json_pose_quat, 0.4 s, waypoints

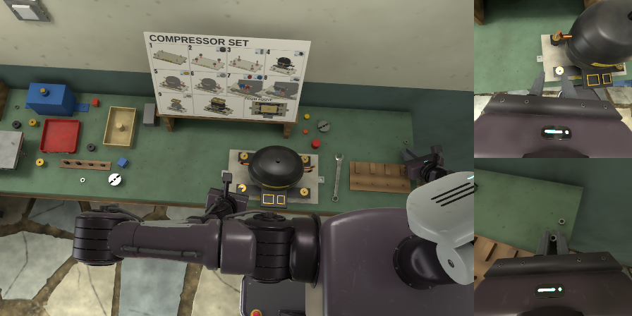R 482 -272 15, 70 26 -67, 35 -94 0, 13. L 291 305 130, 56 -10 -82, -17 -98 0, 32. Base. Camera -15 275 1339, 32 2 -95, 5 -100 0
{"right": {"position": [0.482, -0.272, 0.015], "rotation": [0.072, -0.899, -0.162, -0.401], "gripper": 0.013}, "left": {"position": [0.291, 0.305, 0.130], "rotation": [0.028, 0.950, -0.082, 0.298], "gripper": 0.032}, "base": [0.000, 0.000, 0.000]}

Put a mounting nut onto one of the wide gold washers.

{"right": {"position": [0.482, -0.271, 0.024], "rotation": [0.071, -0.899, -0.162, -0.401], "gripper": 0.010}, "left": {"position": [0.292, 0.305, 0.130]}}
